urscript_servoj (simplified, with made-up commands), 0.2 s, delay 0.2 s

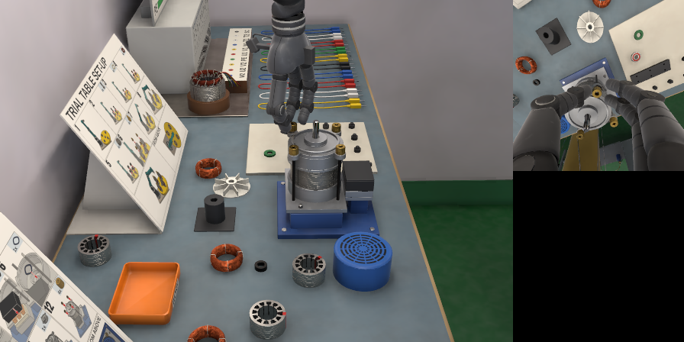R joints 128 33 -129 111 -66 23 -100, 726 -217 190, -1 -3 -100, -15 -99 3, 22, tips 0 -23 177, 15 21 178, -15 22 178. Torso joints 663. Base. Camera 383 782 727, 33 -78 -53, -93 -37 -3
servoj([2.2345, 0.5808, -2.2534, 1.9311, -1.1586, 0.4057, -1.7504])
rq_move(218)
set_thumb([0.000, -0.023, 0.177])
set_index([0.015, 0.021, 0.178])
set_middle([-0.015, 0.022, 0.178])
set_torso([0.663])
set_base([0.000, 0.000, 0.0000])

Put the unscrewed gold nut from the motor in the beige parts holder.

servoj([2.2282, 0.5816, -2.2544, 1.9310, -1.1554, 0.3995, -1.7500])
set_index([0.015, 0.022, 0.178])
set_middle([-0.015, 0.022, 0.179])
